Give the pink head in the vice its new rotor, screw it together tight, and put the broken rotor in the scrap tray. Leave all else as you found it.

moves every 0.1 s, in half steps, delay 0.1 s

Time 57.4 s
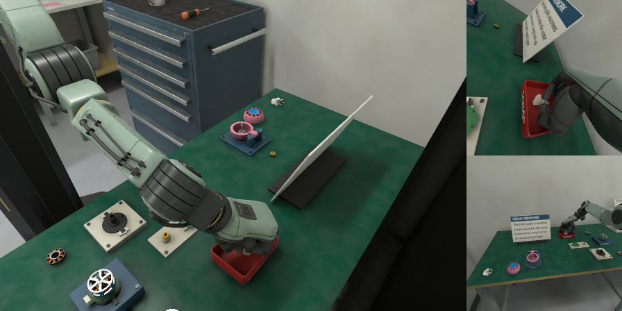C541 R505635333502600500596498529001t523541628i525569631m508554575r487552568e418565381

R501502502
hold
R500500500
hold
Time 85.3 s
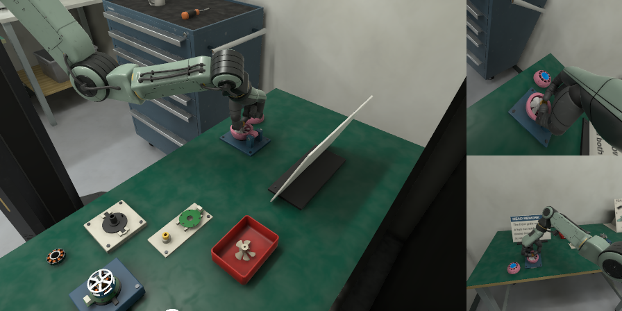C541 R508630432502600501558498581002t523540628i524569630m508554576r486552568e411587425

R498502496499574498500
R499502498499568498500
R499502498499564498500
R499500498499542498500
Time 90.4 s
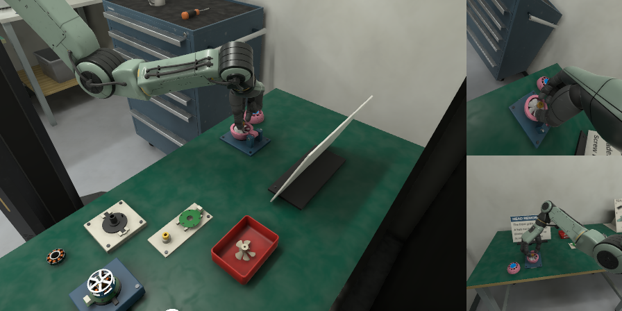C541 R507624432502600502532497595023t520535648i530577650m508578649r487549579e419583423

R500508500t500505499i500497499m500497499r500500497
Rt500508499i500496499m500497499
Rt500497501i500502500m500502501r500500502
hold
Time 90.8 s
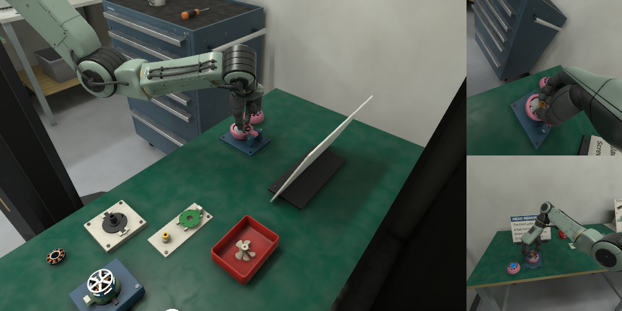C541 R507626432502600502527497596017t520539647i530575649m508575649r487548577e420582422

hold
R497500520
R493500538
R493502535
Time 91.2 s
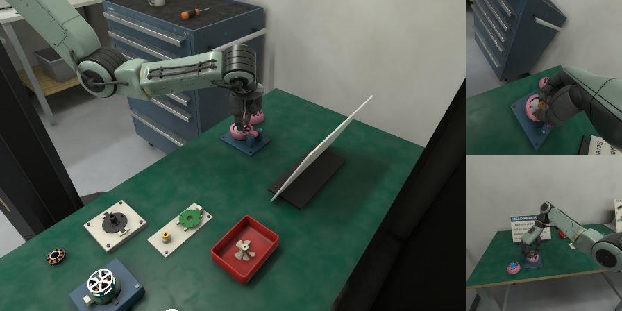C541 R507626434502600502527497596024t520535649i530578650m508578650r487548580e419582423

R498500526
R505500522t499506499
R514500518t498507499
R519500510t497507499
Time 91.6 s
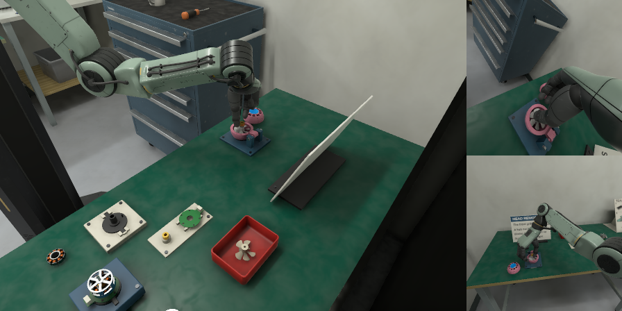C541 R506626440502600502528498596029t522530649i530578650m508578650r487548580e418584426

R522500504t495505499
R524500494t492505499
R522500486t492501499
R514500479t494497500
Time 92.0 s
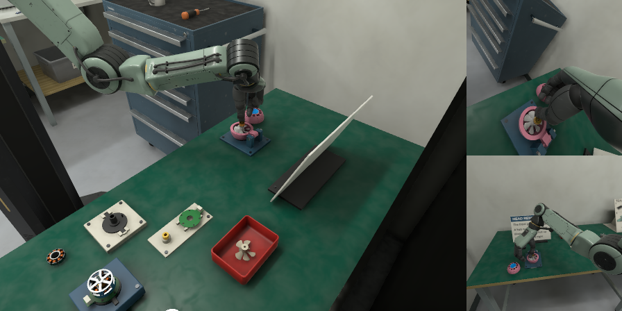C541 R510626441501600502528497596018t521540648i530578650m508578650r487548580e421581426

R504500478t497495501
R494500480t499495501
R489500483t501495501
R484500490t503496501
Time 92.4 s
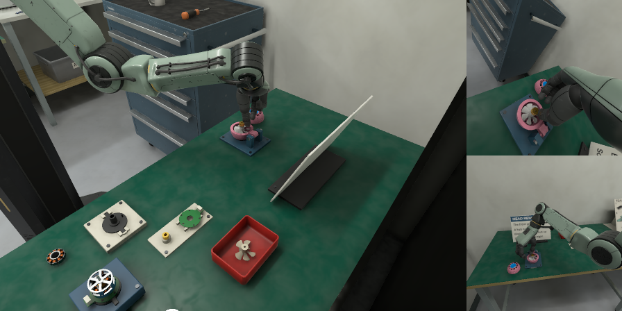C541 R511626437502600502527497596021t515537648i530578650m508578650r487548580e423580424

R480500497t504497501
R479500504t505498501
R481500512t506501500
R487500518t506503500
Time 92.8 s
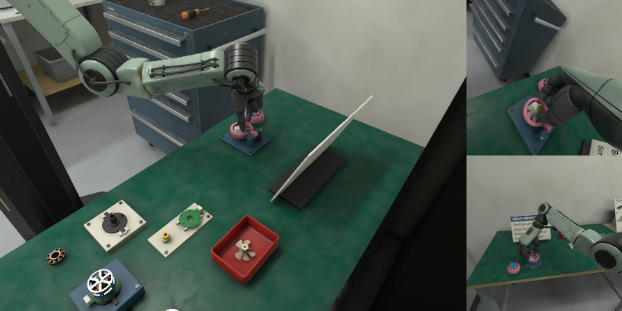C541 R508626435502600502527497596028t516531649i530578650m508578650r487548580e420582424

R496500522t505505499
R505500522t503506499
R513500520t500507498
R520500512t498506498
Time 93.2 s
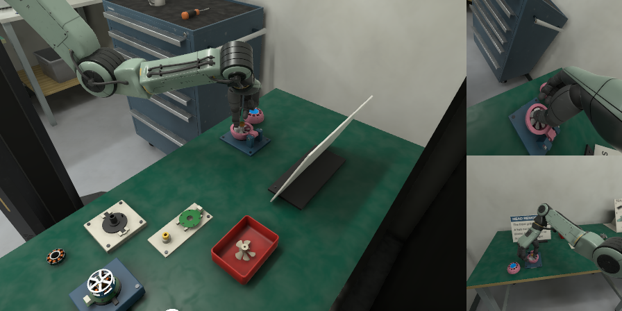C541 R506626439502600502528498596028t523530650i530578650m508578650r487548580e418584426

R522498504500500500500t496505499
R525498496t494502500
R520500487t493499501
R513500482t494496501
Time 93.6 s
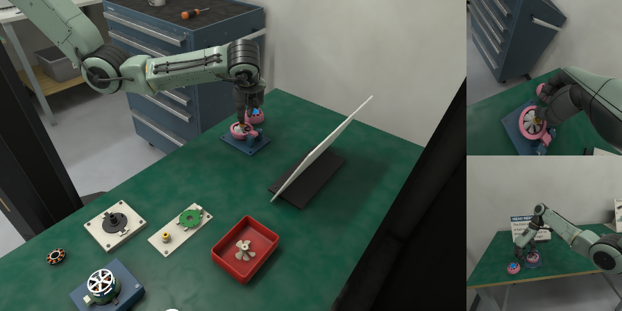C541 R510626441501600502528498596018t523540647i530578650m508578650r487548580e422581426

R505500479t495494501
R495500478t498492501
R490500480t500492502
R483500489t502492502
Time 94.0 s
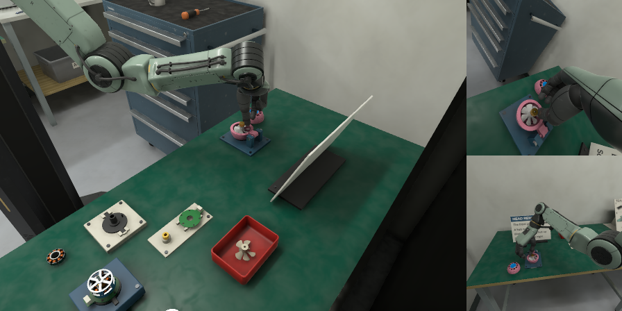C541 R512626437501600502527498596020t516539647i530578650m508578650r487548580e423580424

R478500496t503494501
R479502504t505497501
R483502511t505500500
R489500517t504503500
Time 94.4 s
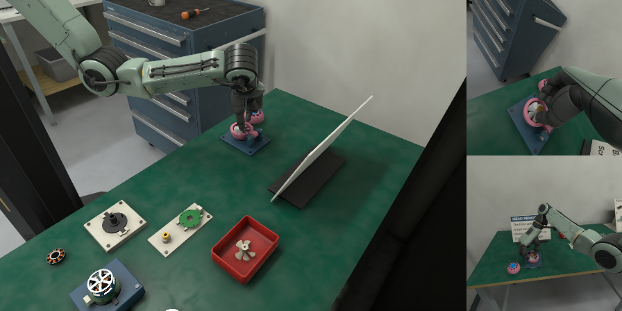C541 R508626436502600502527497596029t517529649i530578650m508578650r487548580e420582424

R497500520t503505499
R506500520t501506499
R511500517t499507499
R519500510t497507499
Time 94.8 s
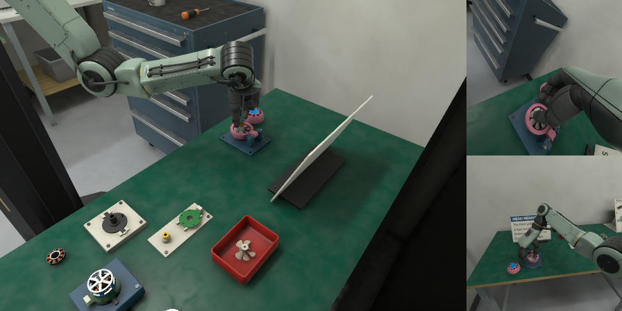C541 R506626440501600502528498596029t523530649i530578650m508578650r487548580e418583426

R522500504t496505499
R525500496t493505499
R523500488
R515500481t492498500
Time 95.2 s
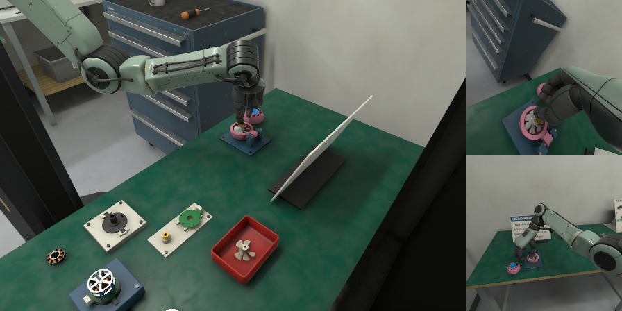C541 R510626441501600502528498596019t524540648i530578650m508578650r487548580e421581426

R506500477t494495500
R495500478t496494501
R488500481t499493501
R483502489t501495501
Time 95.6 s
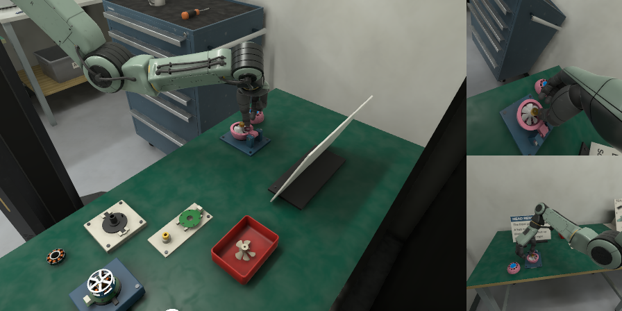C541 R511626437501600502528497596020t515538647i530578650m508578650r487548580e423580424

R482502496t503495501
R487500500t505497501
Rt506500501
Rt506502500
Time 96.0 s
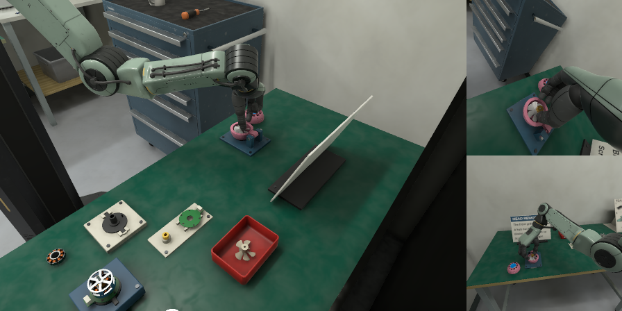C541 R508626435502600502527498596028t515531649i530578650m508578650r487548580e420582424

Rt505503500
Rt505504500
R492500506t504505500
R486500512t503506499
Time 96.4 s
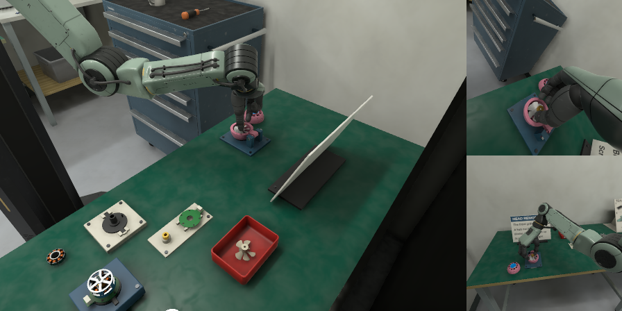C541 R508626435501600502527498596028t519530649i530578650m508578650r487548580e420582424

R489500517t502507499
R498500522
R507500521t500506499
R512500519t498506498
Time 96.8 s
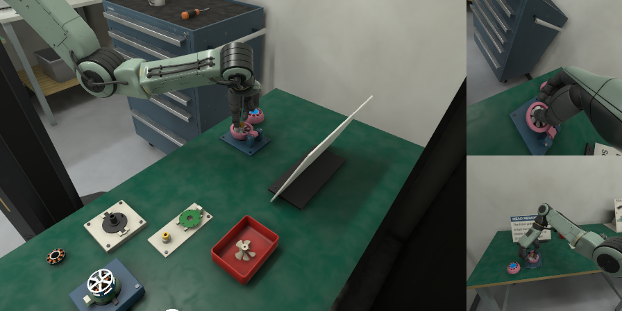C541 R506627438501600502528498596026t523533649i530578650m508578650r487548580e418584425

R517500511t497504499
R521500505t496502499
R521500496t495499500
R517500489t496497500
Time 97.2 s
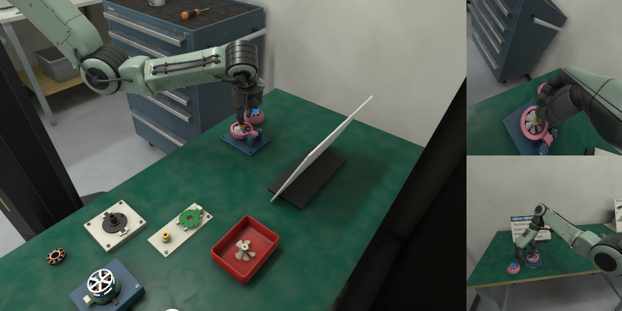C541 R509627441501600502528498596019t522540648i530578650m508578650r487548580e421582426

R511500483t497495501
R503502480t498494501
R496502479t499493502
R489500479t500492502
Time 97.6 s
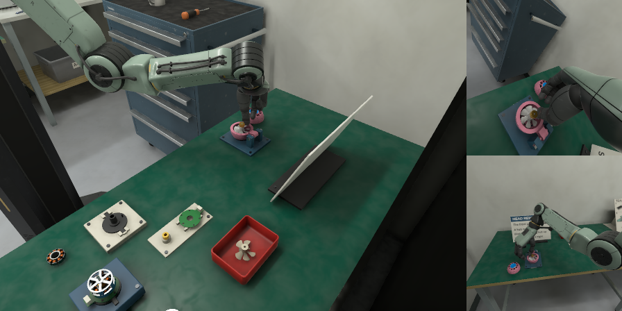C541 R512627439501600502527498596018t518541647i530578650m508578650r487548580e423580425

R490498480t502491502
R493498486t504494501
R486500491t503498500
R480502492t501502500
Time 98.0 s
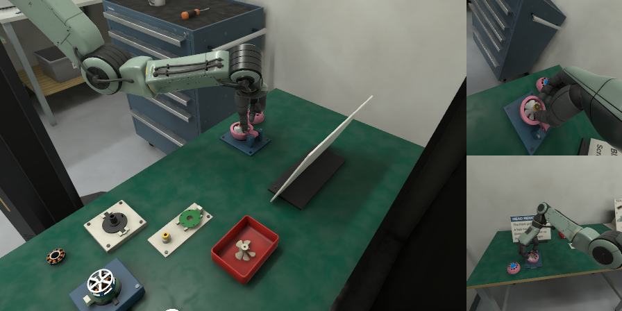C541 R510626434501600502527497596027t518532649i530578650m508578650r487548580e422580423

R486502490t500503500
R494502488t500503500
hold
R499502498
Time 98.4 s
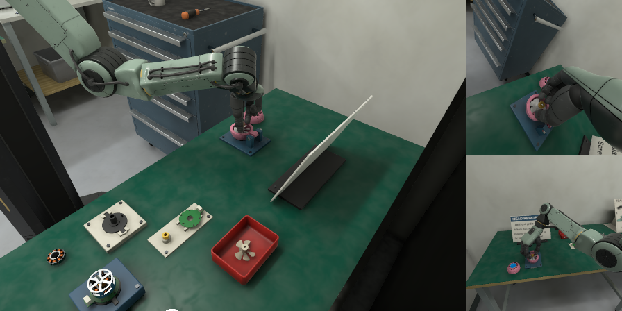C541 R507627432502600502528497596025t519534649i530578650m508578650r487548580e420582423

hold
hold
Rt500502500m500498500
Rt500506500i500497501m500495500
Rm500495500
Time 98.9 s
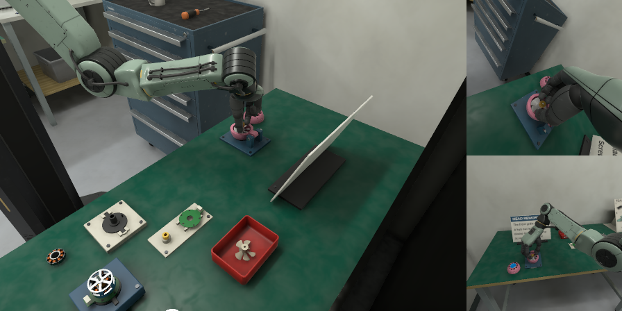C541 R507627432501600502527498596024t520535649i530578650m508577650r487548580e420582423

Rt500506500i500495500m500495500
Rt500505500i500493500m500495500
Rt500505500i500494500m500495500
Rt500505500i500494500m500494500
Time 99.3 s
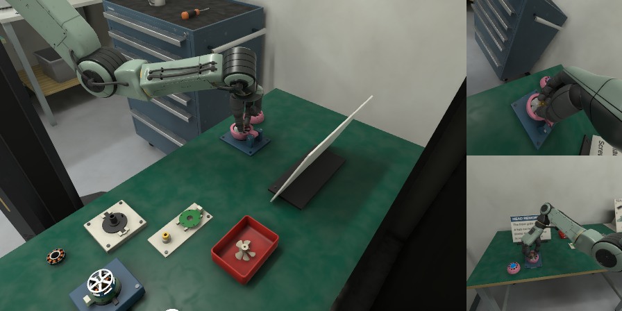C541 R507627432501600502527498596010t520542649i531572650m508571650r487548580e420582423

Rt500501499i500497499m500499499
Rt501510496i499494497m500496497r500500498
Rt502519493i498490496m499492495r500500496
Rt502524491i498488496m499489495
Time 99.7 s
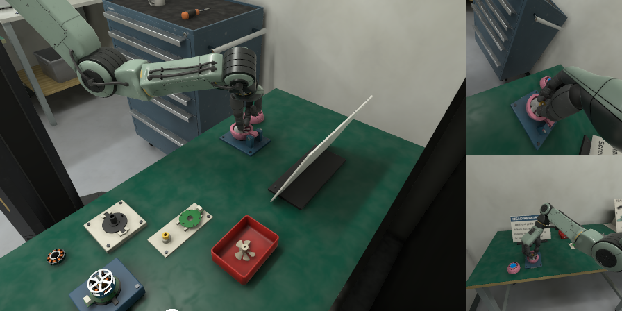C541 R507627432501600502527498596005t520544649i531569650m508569650r487548579e420582423

Ri498488496r500500496
Rr500500497
Ri497488495r500500497
Rr500501497
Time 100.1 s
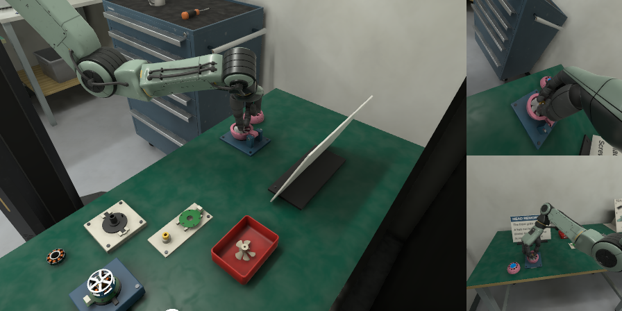C541 R507627432501600502528498596002t520546648i531568650m508567649r487548575e420582423

R500498500500504500500
R500498500500522500500r500501497
R500498500500542500500
R498498501500550500500r500501497
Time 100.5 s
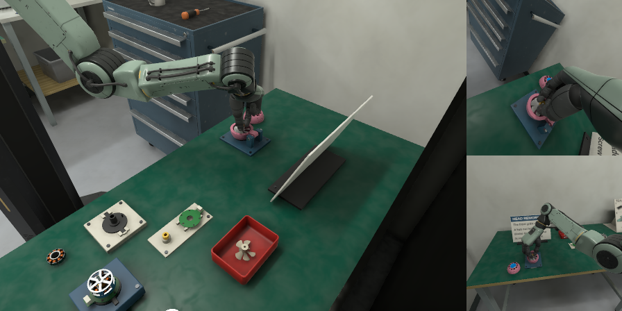C541 R507627432501600502535498594002t519546648i531568650m508567649r487549571e418583423

R498498501499550498500
R501498502499550498500
R501498502500552500500t506522492r500502499
R501498502500552500500t505521492i497489496
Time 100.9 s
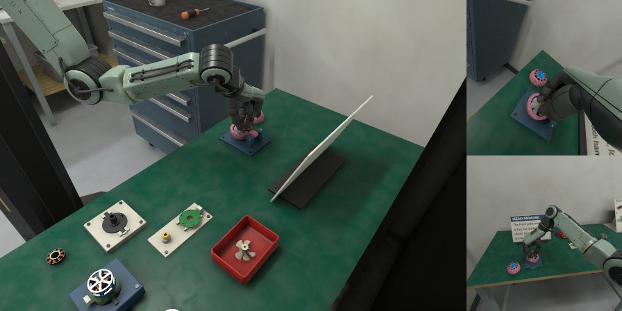C541 R506627431502600501568498573000t517547648i531567650m507565649r487550568e407590426

R501498502499550498500
R501498502499550498500
R501498502499552498500
R503498501500552500500
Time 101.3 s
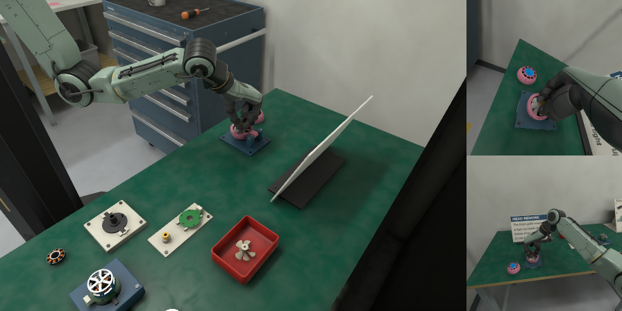C541 R505627432502600501591498542000t515547648i531567650m507566649r487552567e398594430

R503498501498552501500
R503498501497552499500
R502498499499550498500
R504498498500536500500t510521492i497492497m500488494
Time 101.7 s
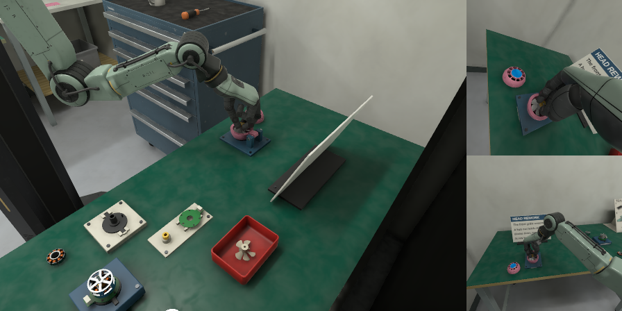C541 R504627432502600500600498503000t512548647i531565649m507568650r487552567e393596434

R504498498498524501500
R502498499498518501500
R500498500498516501500
R500498500498518501500t512522492i498490496m499490495
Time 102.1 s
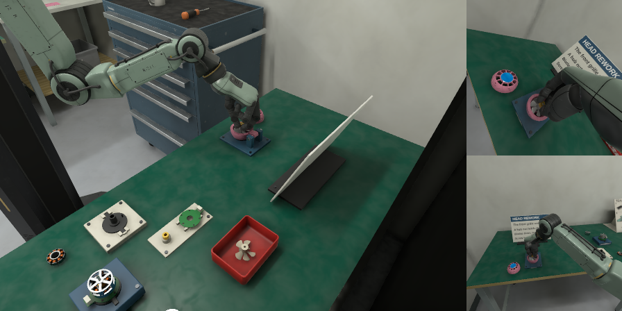C541 R504627433502600499598498481001t512547647i531566650m508567649r487552567e392596436

R500498500500520500500
R500498500500532500500t510521492
R502498499498544501500
R503498501498550501500
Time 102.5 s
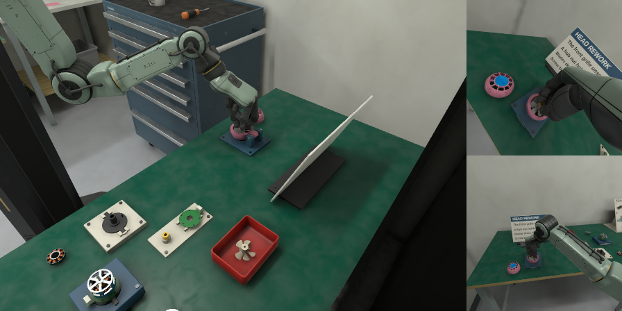C541 R503627433502600499593498463000t513548647i532566649m508565648r487552567e393596437

R502498499500552500500
R502498499500552500500
R502498499498550501500
R499498498499538503500
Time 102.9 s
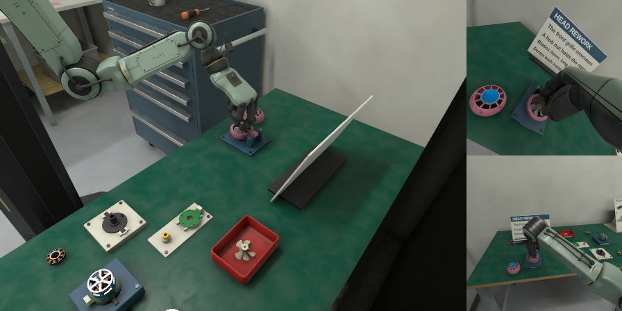C541 R503627434502600498572498431000t509549646i532564649m508567649r487552567e398594441

R501496502499524503500
R501498502498518501500
R501498502500516500500t513516495i497491497m500495498
R501496502501516502500t514518494i497490496m500496498
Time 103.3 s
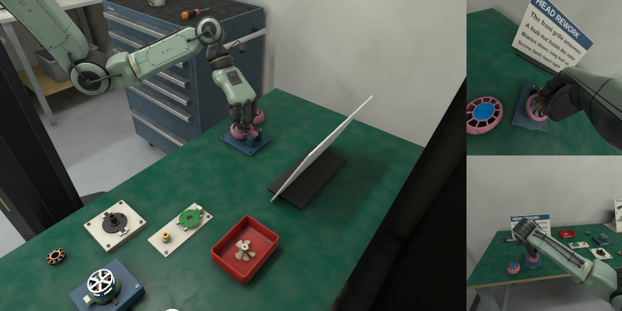C541 R503627434501600497555497416000t509550646i532566649m508563647r487552567e402592443

R503498501501520502500
R503498501500532500500t512519493m499493497
R500500500500494500500i497489496
hold
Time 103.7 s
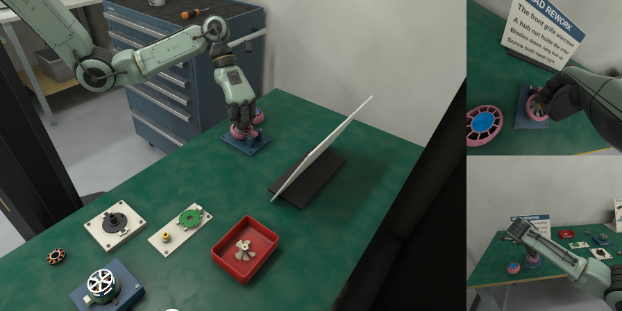C541 R503627435501600498539498408000t508552645i532566649m508563647r487552567e407590445

hold
R500500500
hold
Rt513516495i497490496m500496498
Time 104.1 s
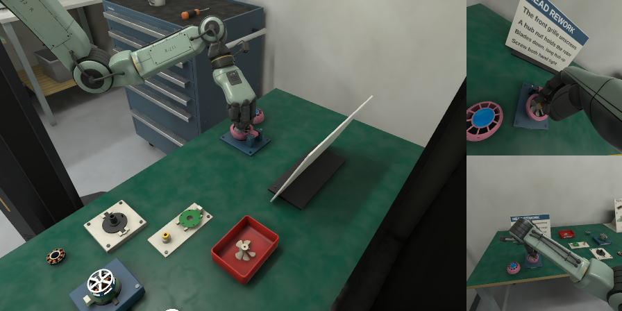C541 R503627435501600498548498412000t508552645i532566650m507561647r487552567e404591444

Rt511500501i499502500m501509502r500498503
R500500500499500503500t506472505i500523502m501524504r500498506
Rt507461504i499531501m501537503r500497510
R503500501t508459500i499531499r500499507
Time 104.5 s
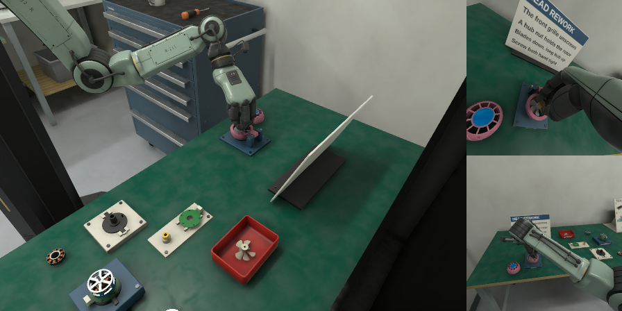C541 R503627435500600498548498412008t512545648i532573651m508571649r487550570e404591444

R500498500500498500500t505477498i500521498m500521499r500499506
Rt502491499i500522499m500510499
Ri500521499
R503502494i500522499
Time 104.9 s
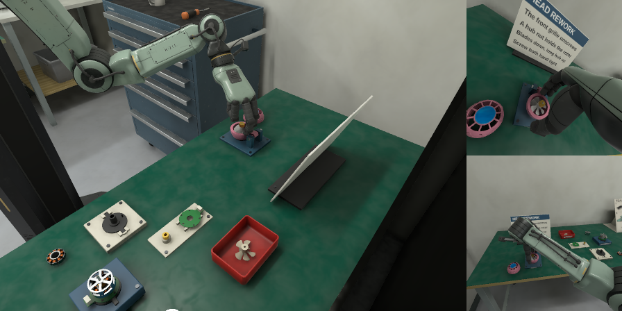C541 R502626436501600498549498413073t520507648i530594649m508605650r487548579e404591444

R503488496501500502500i501516499
R502472504501496502500i500497501
R507466519500478500500i500492501
R515470537500460500500i500493501
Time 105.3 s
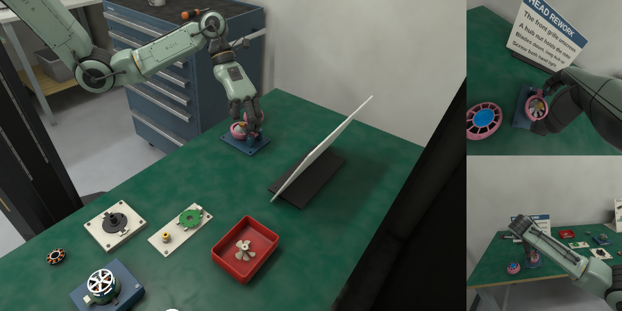C541 R503623435500600498550498413084t519507649i531613649m508606650r487548580e405591444

R521482550500450500500
R525492557500446500500
R525498561502444499500i500499500
R525502561502444499500
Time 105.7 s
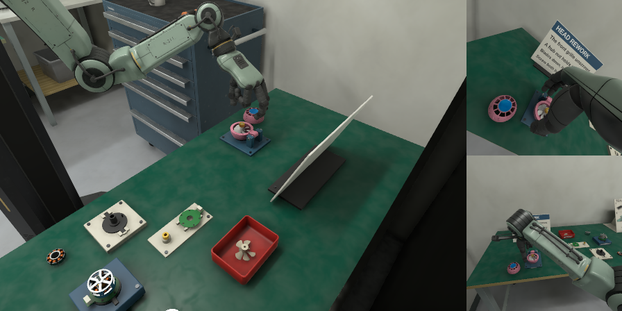C541 R508619444500600497577498437080t519507649i531606650m508606650r487548580e405591445

R525508557502446499500
R524512551502448499500
R518520538502456499500
R508528525502468499500
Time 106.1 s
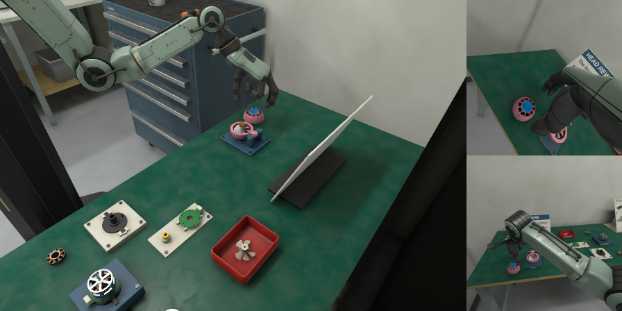C541 R514620456501600498597498474080t519507649i531606650m508606650r487548580e406590445

R502526512502482499500
R499520503
R500512500
hold
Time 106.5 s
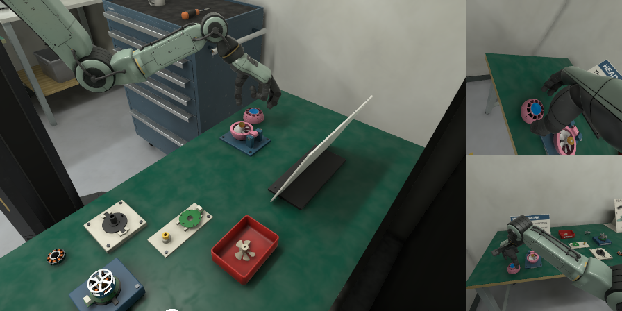C541 R515625460502600498599498490080t519507649i531606650m508606650r487548580e405591444

hold
R500502500
R500514500t500503500i500496500m500496500
R499526498t500504500i500495500m500495500
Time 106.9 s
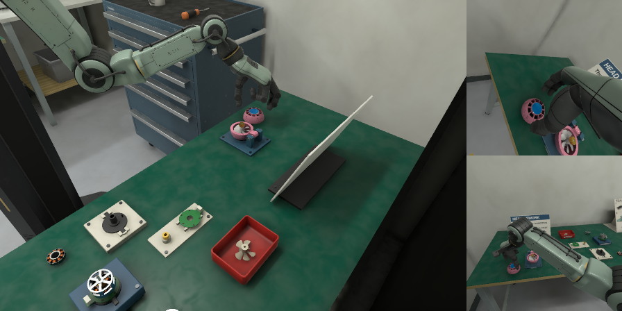C541 R515627460502600499599498489080t519507649i531606650m508606650r487548580e405591444

R499530498t500504500
R499528498t500503500
R500524500t501511500i500495500m500495500r500500497
R500516500t500499500i500499500m500499500r499500500
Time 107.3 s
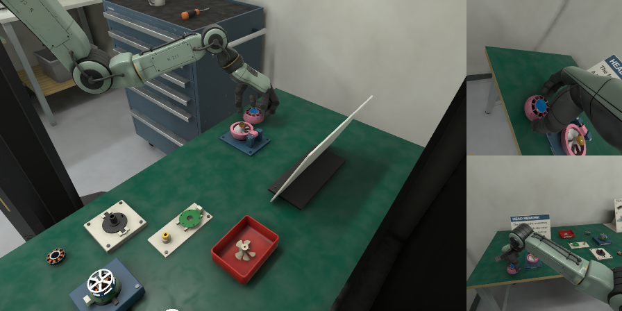C541 R515632459502600499599498489071t519511649i531601650m508601650r487548580e403592444

R498508501t500498500i500501500m500501500r500500501
hold
R500500500
hold
Rt500501500i500498500m500498500
Rt500505500i500495500m500495500
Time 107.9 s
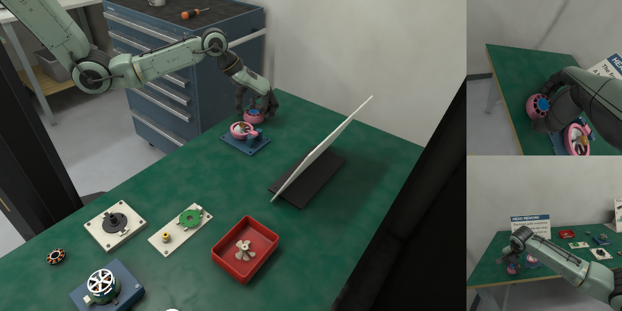C541 R515635459502600499599498489069t519512649i531600650m508600650r487548580e403592444

Ri500495500
Rt500504500i500495500m500495500
Rt500504500i500495500m500495500
Rt500504500i500495500m500495500
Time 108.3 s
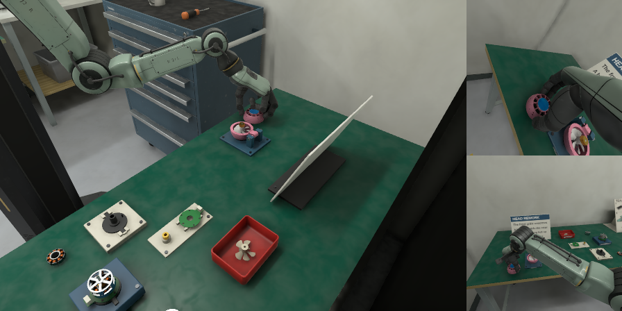C541 R515635459502600499599498489059t519516649i531595650m508594650r487548580e403592444

Rt500499500i500501500m500499500
Rt500505500i500498500m500499500r500500499
Rt501511499i500496500m500497499r500500496
Rt501515498i499493499m500494498
Rr500500496
R500498500t501515498i499491499m500492499r500500497
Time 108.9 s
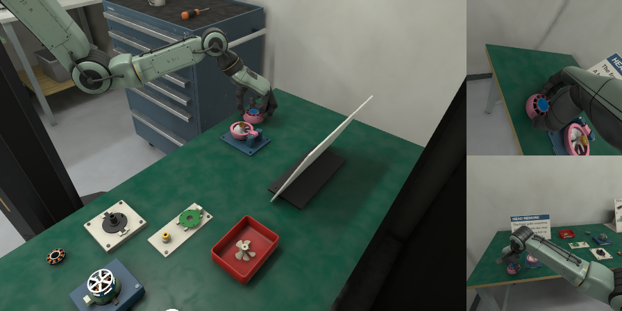C541 R515635459502600499599498489055t520518649i531593650m508593650r487548576e403592444

R500490500r500500497
R500480500r500501497
R500470500r500501497
R499462498500496500500
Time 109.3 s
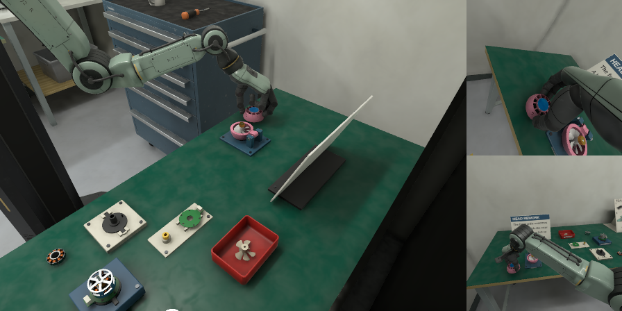C541 R515632459502600499599498489055t520518649i531593650m508592650r487549572e403592444

R498458496500476500500t500515498r500501497
R498458492501452502500
R495460487501442502500
R493464479502440499500r500502498
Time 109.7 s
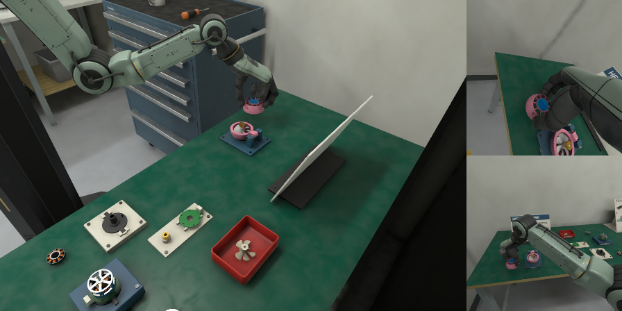C541 R515624459502600499600498509055t519518649i531592650m508592650r487550569e405591442

R490472472502440499500
R487478466501440502500
R485486463501440502500
R486492460501440502500
